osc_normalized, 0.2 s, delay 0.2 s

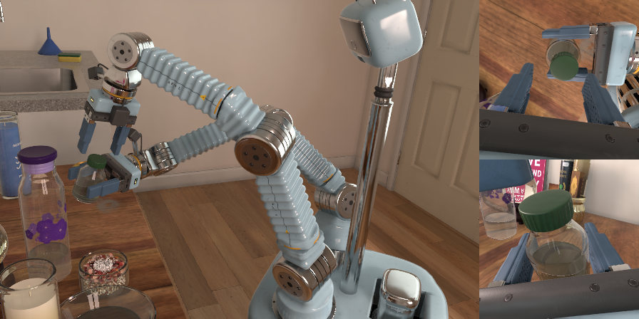R 542 373 868, 29 96 2, 92 -28 29, 63. L 506 355 954, 34 9 -94, -46 -86 -24, 64. Camera -99 1082 1303, 34 -87 -37, -92 -38 6

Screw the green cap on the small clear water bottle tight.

[0.000, 0.000, 0.000, 0.000, 0.000, 0.000, -0.14, 0.001, -0.002, -0.004, 0.000, 0.000, 0.000, -0.35]
